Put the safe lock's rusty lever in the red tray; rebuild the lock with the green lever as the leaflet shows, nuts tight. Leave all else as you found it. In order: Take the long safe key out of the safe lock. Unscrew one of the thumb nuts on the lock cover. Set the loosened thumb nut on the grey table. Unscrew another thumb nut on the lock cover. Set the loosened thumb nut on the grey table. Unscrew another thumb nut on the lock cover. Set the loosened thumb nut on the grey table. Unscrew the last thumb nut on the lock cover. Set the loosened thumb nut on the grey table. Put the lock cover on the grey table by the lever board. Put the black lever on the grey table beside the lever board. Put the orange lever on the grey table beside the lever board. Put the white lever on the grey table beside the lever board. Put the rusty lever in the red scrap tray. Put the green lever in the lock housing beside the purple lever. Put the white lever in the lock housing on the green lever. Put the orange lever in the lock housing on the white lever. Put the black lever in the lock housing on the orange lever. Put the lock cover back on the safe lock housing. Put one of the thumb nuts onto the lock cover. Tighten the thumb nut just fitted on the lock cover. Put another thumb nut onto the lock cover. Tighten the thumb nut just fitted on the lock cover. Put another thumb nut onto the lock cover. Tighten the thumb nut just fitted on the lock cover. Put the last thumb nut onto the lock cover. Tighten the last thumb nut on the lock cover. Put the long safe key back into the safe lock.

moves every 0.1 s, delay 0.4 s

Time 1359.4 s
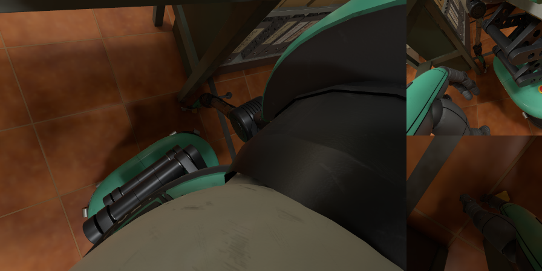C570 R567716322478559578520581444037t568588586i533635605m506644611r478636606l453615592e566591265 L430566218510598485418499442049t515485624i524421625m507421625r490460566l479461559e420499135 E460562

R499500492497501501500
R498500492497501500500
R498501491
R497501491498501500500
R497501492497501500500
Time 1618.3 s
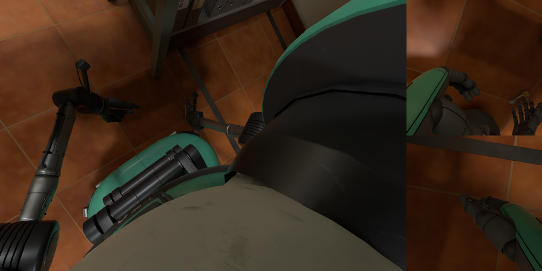C570 R542718297437575519577556531027t569588587i531626613m505635619r480627614l455606598e571590257 L490672285591542505542409503046t515484624i524423625m507423625r490460566l479461559e454591206 E460562

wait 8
R500503501
R501506501
R500506500
R500505499
R499504500
R500504499m500499500
R500503499
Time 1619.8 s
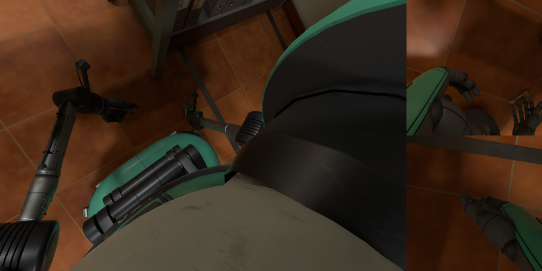C570 R542720297437575519577556531027t569588587i531626613m505635619r480627614l455606598e567591257 L490672285591542505542409503046t515484624i524423625m507423625r490460566l479461559e454591206 E460562

R499503499e490502500
Re492501501
R498502500499500501500m500502499r499501499
hold
R497499501m497506497r496504497
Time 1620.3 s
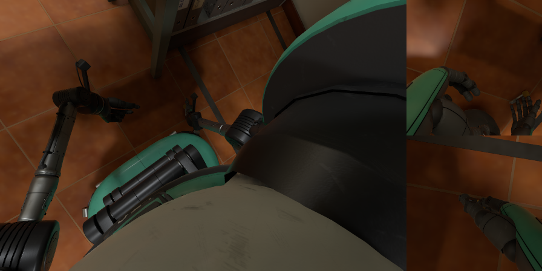C570 R542722297437575519577556531027t569588587i531626613m505633619r480626614l455606598e562592258 L490672285591542505542409503046t515484624i524423625m507423625r490460566l479461559e454591206 E460562

Rm496508496r495506496
Rm495510495r494508495
Rm494511494r493509494
Rm494511493r492509494
Rm493512492r492509494
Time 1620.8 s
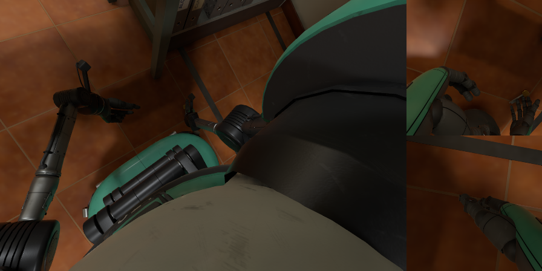C570 R543724297443580519581551530024t569588587i531626613m510628622r484621616l455606598e557593261 L490673285591542505542409503046t515484624i524423625m507423625r490460566l479461559e454591207 E460562

Rm492512492r491509494
R500496502m492513492r491509494
R500501500500500500500i500498501m491511493r490507495l501499501 L500501501
Rm491511492
Rm491512491r491507495
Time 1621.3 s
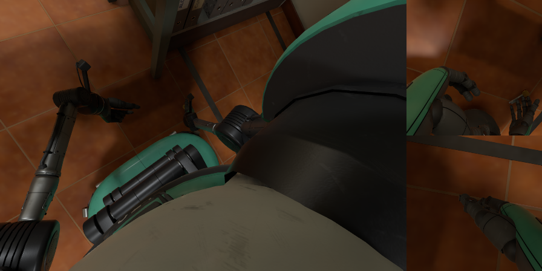C570 R542724297443580520581550530025t569588587i531626613m509630621r483624615l455606598e557593261 L490673285591542505542409503046t515484624i524423625m507423625r490460566l479461559e454591207 E460562

Rr493504496 L500499500
Rm495505496
Ri500502499r493507494l499501499
R502497499m499499501
R502495499i500501499m499497502
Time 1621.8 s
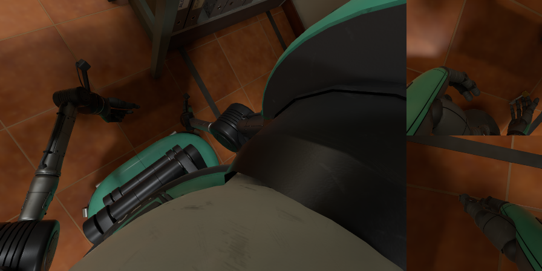C570 R542725297448583520584545531029t569588587i531624613m501640615r480625615l456605599e554593261 L490673285591542505542409503046t515484624i524423625m507423625r490460566l479461559e454591207 E460562

R503492499m500495504
R501490500m501494504
R502490501500500505500m505496503r504497503
R502492500500500506500m506497502r506495504
R503494500500500506500
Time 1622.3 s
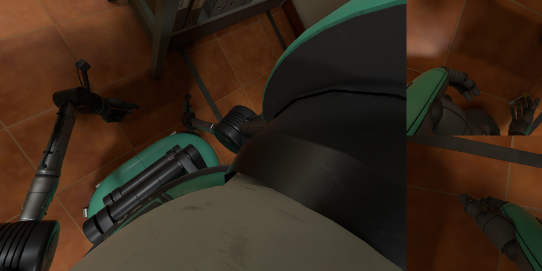C570 R542724296446582519583548530030t569588587i531625612m499640614r475631610l455606598e559592257 L490673284591542505542409503046t515484624i524423625m507423625r490460566l479461559e454591206 E460562

R502496500500500506500
R503499500500499505500
hold
R501500500500500501500
R500500500
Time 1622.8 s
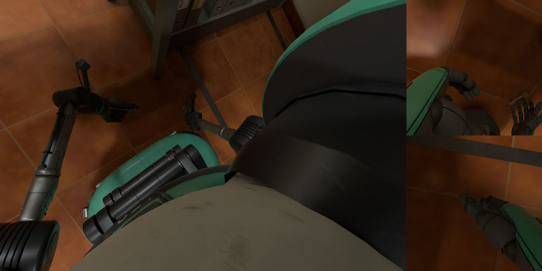C570 R542719296439577519578554530027t569588587i531625612m505635618r479627613l455606598e567591254 L490673285591542505542409503046t515484624i524423625m507423625r490460566l479461559e454591206 E460562

hold
hold
hold
Rt499501498i500503498m500501500
Rt496507495i498509494m500506496r501503498l500502499
